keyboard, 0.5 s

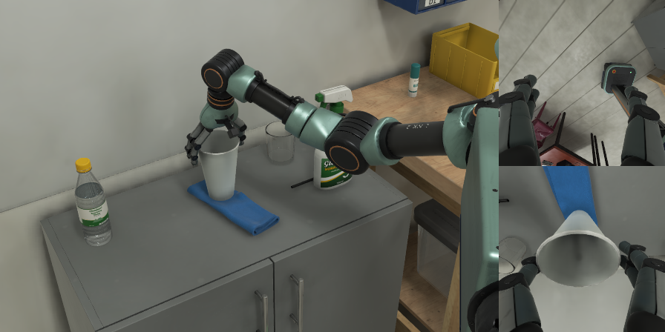R -104 828 1274, -13 97 22, -86 0 -50, 109, tips 0 -64 145, 12 62 147, -12 62 147. L -145 519 150, 0 100 0, 26 0 97, 126, tips 0 75 145, 12 -74 147, -12 -74 147. Camera 979, -2 57 82, 100 3 0

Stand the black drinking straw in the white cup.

R> d8 r39 s7 z14 thumb 0 -4 0 index 0 3 0 middle 0 4 0
